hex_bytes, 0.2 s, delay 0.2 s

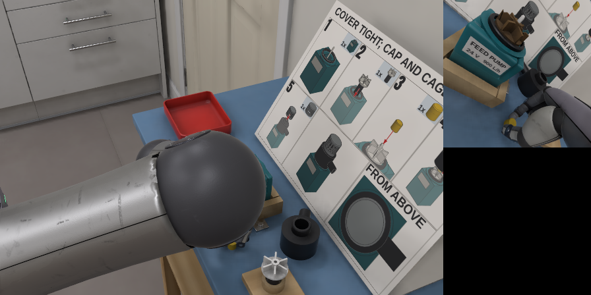R 15 636 508, 0 100 0, 100 0 -1, 2, tips 13 29 104, 13 50 105, 5 38 53, -8 36 47. Base. Camera 649, 0 65 76, 100 0 0

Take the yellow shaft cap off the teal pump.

800800800800800800ED37FF7CB8097FD835809800800800800800800800800800
